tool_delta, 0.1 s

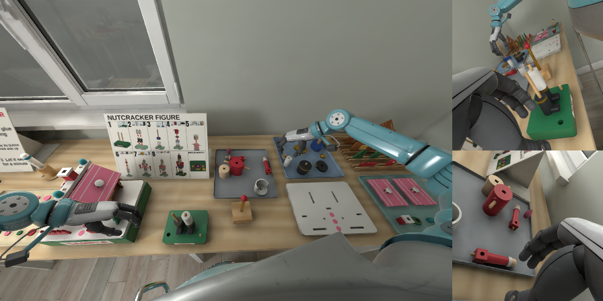R 272 493 432, 0 100 0, -89 0 45, 42, tips 15 18 124, 24 75 125, 7 76 125. L -293 482 129, 33 93 -12, -86 25 -44, 43, tips 15 -18 124, 24 -76 126, 7 -76 126. Base. Head -16 48. Camera 624, 0 74 67, 100 0 0

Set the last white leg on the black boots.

R467484523501500514501t500500500i500500500m500500500 L500500500500500500499t500500500i500500500 B500500500
